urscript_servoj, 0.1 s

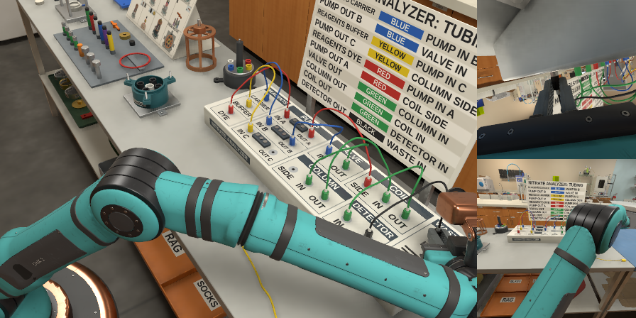R joints 55 41 63 68 95 -108, 765 -644 85, 66 67 -34, -72 70 -1, 12. Camera 105 -848 769, 48 59 -65, 78 -63 0
servoj([0.9581, 0.7162, 1.1037, 1.1869, 1.6513, -1.8809])
rq_move(227)

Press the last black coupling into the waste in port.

servoj([0.9557, 0.7229, 1.1102, 1.1703, 1.6475, -1.8852])
rq_move(255)
